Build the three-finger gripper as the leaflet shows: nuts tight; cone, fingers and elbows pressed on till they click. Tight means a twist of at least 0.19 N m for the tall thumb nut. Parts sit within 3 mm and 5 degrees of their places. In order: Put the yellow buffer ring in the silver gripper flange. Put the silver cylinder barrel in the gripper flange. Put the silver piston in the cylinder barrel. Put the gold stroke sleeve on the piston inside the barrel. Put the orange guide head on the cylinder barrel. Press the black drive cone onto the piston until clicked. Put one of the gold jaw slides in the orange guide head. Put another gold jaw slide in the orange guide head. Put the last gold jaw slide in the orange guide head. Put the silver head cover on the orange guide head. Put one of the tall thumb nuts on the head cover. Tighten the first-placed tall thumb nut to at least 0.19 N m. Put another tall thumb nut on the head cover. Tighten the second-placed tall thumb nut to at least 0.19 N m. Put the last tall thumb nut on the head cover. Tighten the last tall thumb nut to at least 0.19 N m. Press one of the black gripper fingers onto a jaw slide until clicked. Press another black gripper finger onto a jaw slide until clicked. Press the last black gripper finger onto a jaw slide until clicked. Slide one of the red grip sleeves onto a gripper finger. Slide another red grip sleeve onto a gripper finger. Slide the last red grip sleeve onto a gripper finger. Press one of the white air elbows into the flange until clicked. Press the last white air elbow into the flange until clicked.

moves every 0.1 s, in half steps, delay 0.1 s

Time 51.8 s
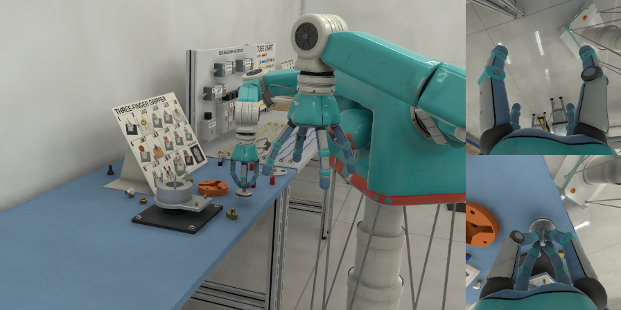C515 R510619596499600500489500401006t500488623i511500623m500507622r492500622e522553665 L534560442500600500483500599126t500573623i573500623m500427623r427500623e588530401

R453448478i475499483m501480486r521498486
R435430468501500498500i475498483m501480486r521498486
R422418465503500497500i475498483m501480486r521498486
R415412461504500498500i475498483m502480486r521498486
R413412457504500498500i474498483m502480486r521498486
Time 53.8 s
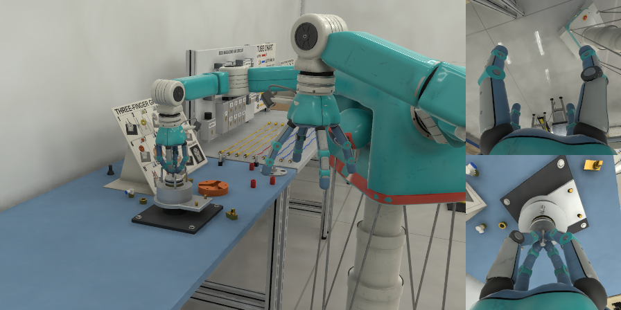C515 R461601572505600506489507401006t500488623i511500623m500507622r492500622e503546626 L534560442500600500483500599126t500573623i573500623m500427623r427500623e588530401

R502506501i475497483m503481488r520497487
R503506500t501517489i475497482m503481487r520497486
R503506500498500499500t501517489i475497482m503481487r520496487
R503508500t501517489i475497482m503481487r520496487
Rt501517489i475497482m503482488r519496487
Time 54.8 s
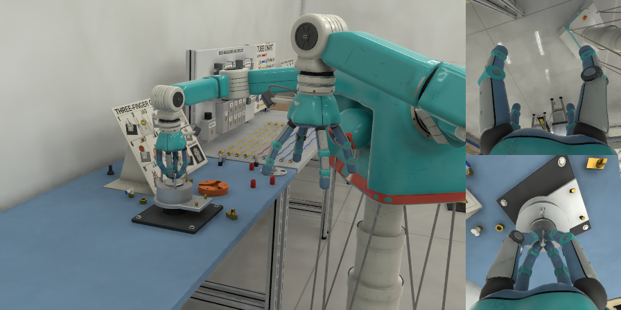C515 R461605573506600506489506401006t500488622i511500623m500507622r492500622e503548626 L534560442500600500483500599126t500573623i573500623m500427623r427500623e588530401

R503510500t501518489i474496482m503482488r519496487
R503518500t501518489i474496482m503482488r519496487
R502522501t501518489i474496482m503482488r519496487
R502518501t501518489i474496482m504482489r519496488
R503514500t501518489i474496482m504482489r519496488
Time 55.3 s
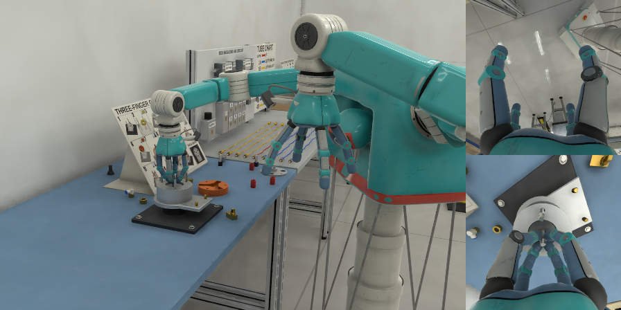C515 R461609572506600506489506401006t500488623i511500623m500507622r492500622e503550625 L534560442500600500483500599126t500573623i573500623m500427623r427500623e588530401

R501506498t501518489i474496482m504482489r519496488
Rt501518489i474496482m504483489r519496488
Rt501518489i474496482m504483489r519496488
Rt501518489i474496482m504483489r518495488
Rt501518489i474496482m504483489r518495488
Rt500509495i486498492m502491495r510497495
R500500500t500499500i499500500m500499500r501500500
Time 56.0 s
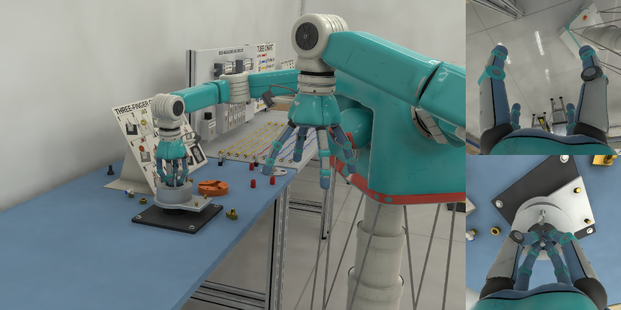C515 R461611573505600506489506401006t500488623i511500623m500507622r492500622e504551625 L534560442500600500483500599126t500573623i573500623m500427623r427500623e588530401

Rt500499500i501500500m500501500r499500500
Rt500498500i502500500m500503500r497500500
R503498500t500497499i503500499m500504499r496500499
Rm500503500r497500500
hold
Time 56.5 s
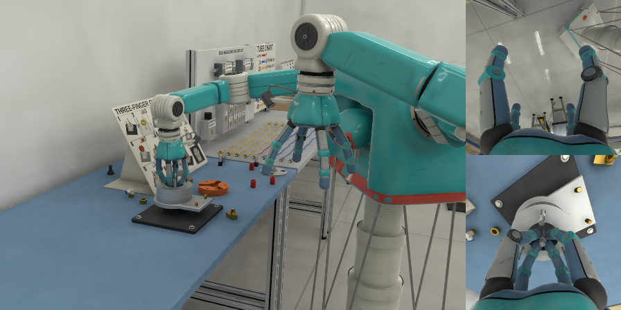C515 R461611572506600506489506401012t500484623i514500624m500509622r489500622e504551625 L534560442500600500483500599126t500573623i573500623m500427623r427500623e588530401

Rt500501501i502500500m500505501r496500501
Rt500501501
R502488501m500504500
R502478501m500503500r498500500
R500460500
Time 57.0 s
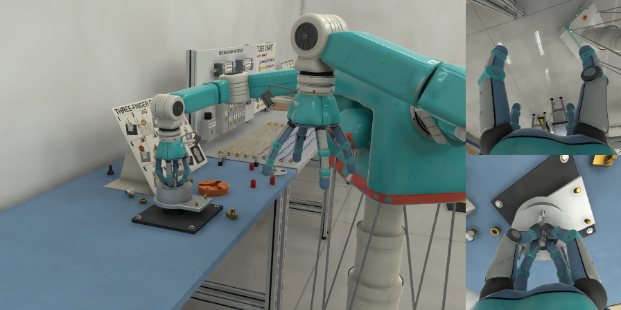C515 R461610573506600506489506401018t500484623i516500623m500515623r485500623e504550625 L534560442500600500483500599126t500573623i573500623m500427623r427500623e588530401

R500444500
R502438501
R503440500
R503454500e497474500
R502470501e499478502
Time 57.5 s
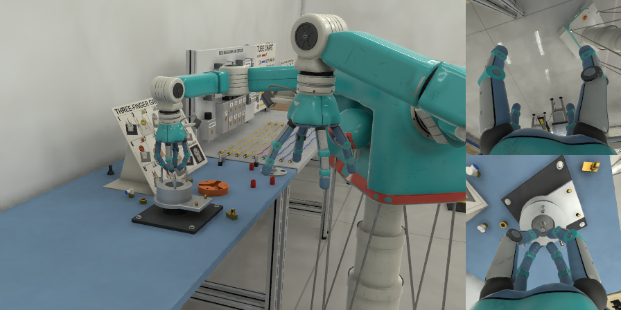C515 R461597572505600505489506401019t500484623i516500623m500516623r484500623e503543626 L534560442500600500483500599126t500573623i573500623m500427623r427500623e588530401

R502486501
hold
hold
hold
R500494500e498502499 L503500500e497510500
Re498504499 L503506500e497518500
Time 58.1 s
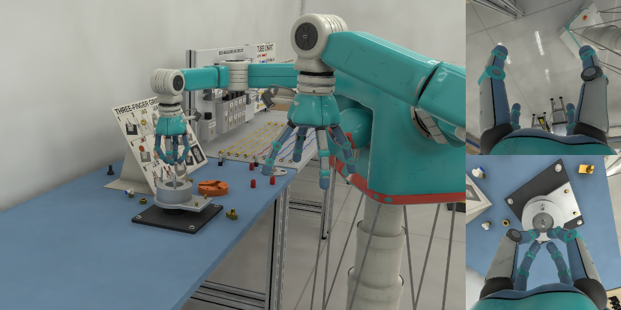C515 R461595572506600505489506401019t500484623i516500623m500516623r484500623e503542626 L534560442500600500483500599126t500573623i573500623m500427623r427500623e588530401

Re498508499 L502514501e497524500
Re497510500 L500520500e496528499
Re497514500 L503526500e496536499
Re497516500 L503530500e497538500
R502494501e497520500 L502534501e497542500
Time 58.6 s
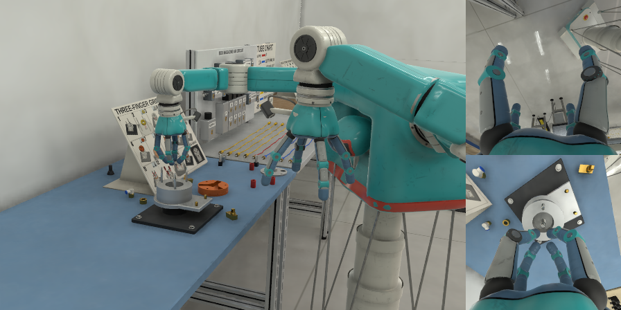C515 R461594572506600505489506401019t500484623i516500623m500516623r484500623e502545626 L534565442500600500483500599126t500573623i573500623m500427623r427500623e587537400

Re497522500 L502536501e497544500
Re497520497 L502536501e497544500
R503494500502500501500e497520497 L501536498e498544499
R503494500e497520497 L501536498e498544499
R502498501e497520497 L503534500e498542499
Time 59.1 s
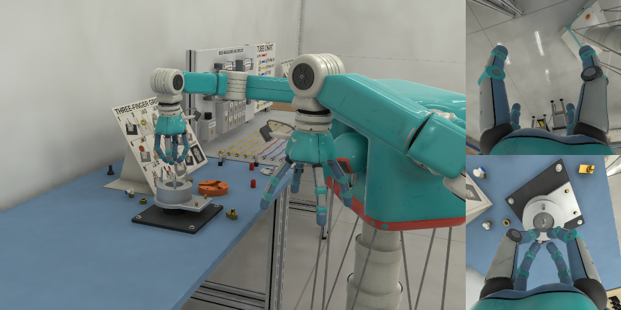C515 R461594572505600506489506401019t500484623i516500623m500516623r484500623e501551626 L534577442500600500483500599126t500573623i573500623m500427623r427500623e586551400

Re497516497 L502528501e496538499
Re497514497 L502524501e498530499
L503520500e497524500
R502500501e498510499 L503512500e497520500
hold
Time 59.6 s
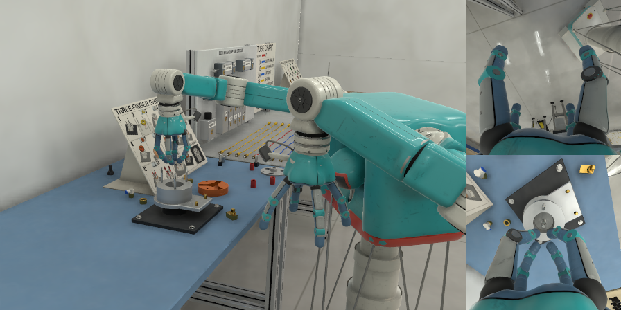C515 R461594573505600506489506401019t500484623i516500623m500516623r484500623e501555626 L534584442500600500483500599126t500573623i573500623m500427623r427500623e586559400

R503498500
hold
hold
hold
hold
R493498508500496500500t500491500i509500500m500509500r491500500
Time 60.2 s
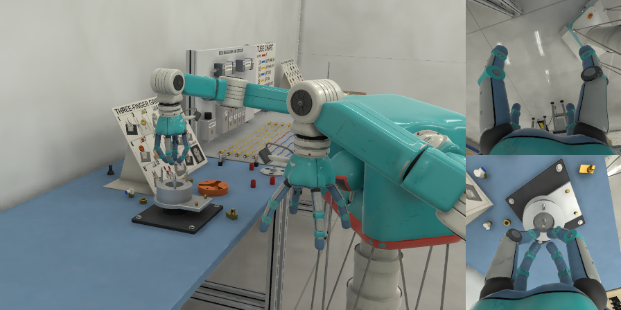C515 R461594573505600506489506401019t500484623i516500623m500516623r484500623e501555626 L534585442500600500483500599126t500573623i573500623m500427623r427500623e586559400

R480500517497490500500t500487500i513500500m500513500r487500500e500492506
R461502533496482502500e503488508
R447508546495474503500e502494510
R435528557495468503500
R431550562495466503500
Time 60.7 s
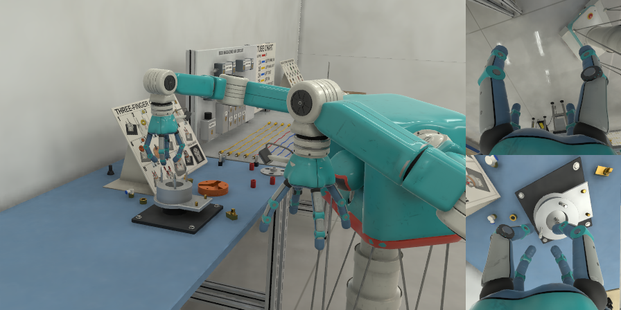C515 R451596580503600503505503400044t500471623i529500623m500528623r472500623e501555628 L534585442500600500483500599126t500573623i573500623m500427623r427500623e586559400

R441576553495470503500
R455592540496476505500
R468590528497482503500
R477576520497488503500
R487552512497492503500
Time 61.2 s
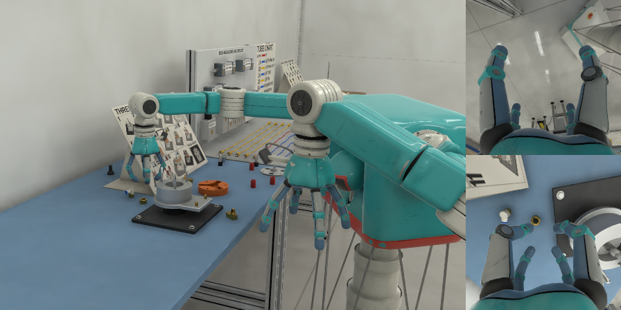C515 R438618592501600500527500404045t500471623i529500623m500529623r471500623e501567627 L534585442500600500483500599126t500573623i573500623m500427623r427500623e586559400

R493530508
R497512503502498501500
hold
hold
R502494501
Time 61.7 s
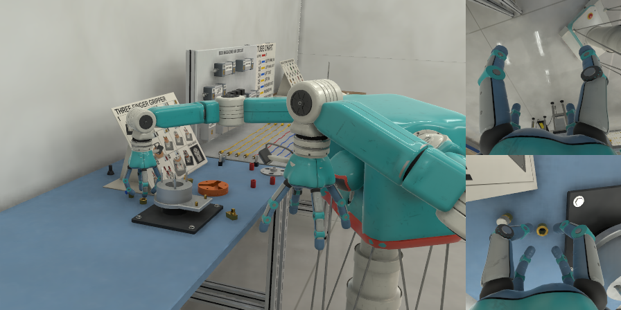C515 R436625593500600500530500405045t500471623i529500623m500529623r471500623e501569626 L534585442500600500483500599126t500573623i573500623m500427623r427500623e586559400

hold
hold
R502504501
R502514501
R502524501
R502528501
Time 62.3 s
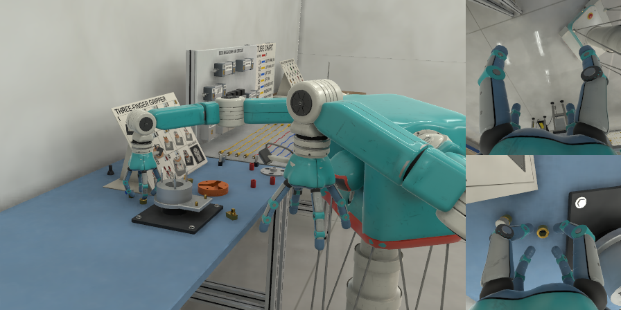C515 R436628594500600500530500405045t500471623i529500623m500529623r471500623e501571626 L534585442500600500483500599126t500573623i573500623m500427623r427500623e586559400

R502522501
R502512501
R502504501
hold
hold
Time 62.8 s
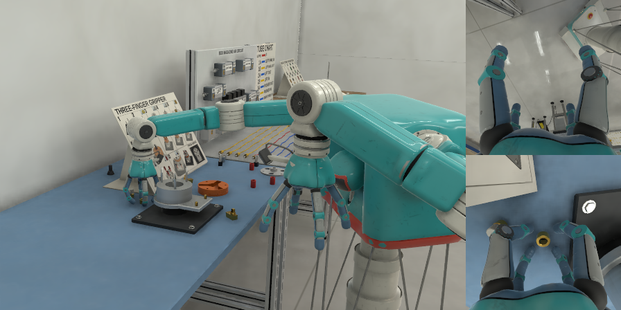C515 R436632594500600500530500405045t500471623i529500623m500529623r471500623e501573626 L534585442500600500483500599126t500573623i573500623m500427623r427500623e586559400

hold
Rt500505500i495500500m500496500r505500500
hold
Rt500505500i495500500r505500500
Rt500505500i495500500m500496500r505500500
Rt500505500i495500500m500496500r505500500
Rt500505500i495500500m500496500r505500500
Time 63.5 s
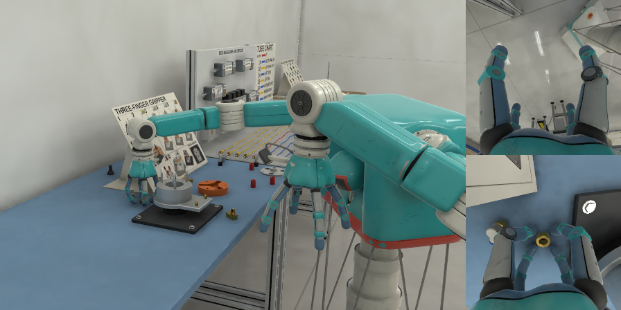C515 R436632594500600500530500405035t500477623i524500623m500525623r476500623e501573626 L534585442500600500483500599126t500573623i573500623m500427623r427500623e586559400

Rt500505500i495500500m500496500r505500500
Rt500505500i495500500m500496500r505500500
Rt500505500i495500500m500496500r505500500
Rt500505500i494500500m500496501r505500500
Rt500505500i494500500m500496501r505500500
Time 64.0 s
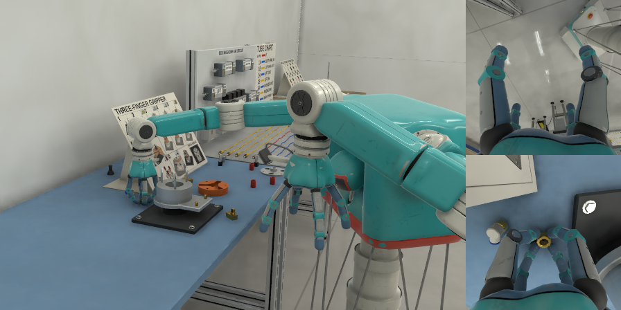C515 R436632594500600500530500405021t500485623i517500623m500519623r483500623e501573626 L534585442500600500483500599126t500573623i573500623m500427623r427500623e586559400

Rt500500499i499500499m500495500r501500499
R501494498t500503498i494500497m500495497r505500497
R501488498t500508496i488500494m500490495r512500494
R502478501t500512494i482500491m500485492r517500491
R502470501t500512494i482500490m500484492r518500491
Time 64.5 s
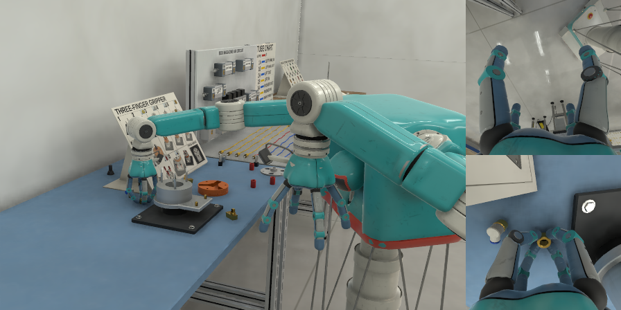C515 R436631594500600500530500405016t500487623i515500624m500517623r485500623e501572626 L534585442500600500483500599126t500573623i573500623m500427623r427500623e586559400

R500468500m500484491
R501468498
R503476500
R502486501
hold
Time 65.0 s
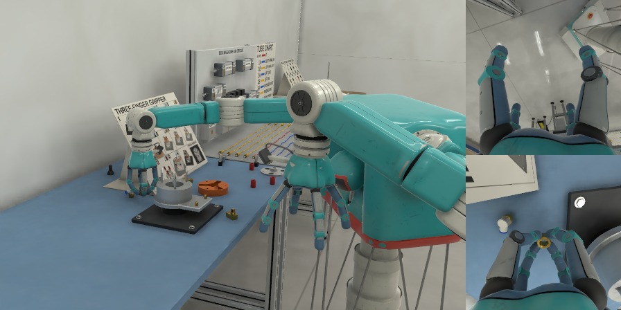C515 R436625594500600500530500405015t500487623i514500623m500516623r486500623e501569626 L534585442500600500483500599126t500573623i573500623m500427623r427500623e586559400

hold
hold
R503492500 L503492500
R501478498499500502500e503498500 L503482500e500490500
R500462500e504490495 L502466501e499476502
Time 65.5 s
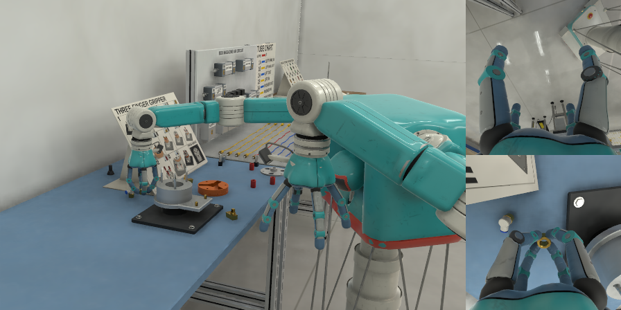C515 R436623594499600500530500405015t500488623i514500623m500516623r486500623e501569627 L534584442500600500483500599126t500573623i573500623m500427623r427500623e586558400

R502450501e505482491 L503452503e496466502
R502448501e505476491 L503448500e496464502
R502458501e504476493 L501456498e499466502
R503464500e504476493 L502464501e500470500
R503460500e505472491 L502460501e500466500
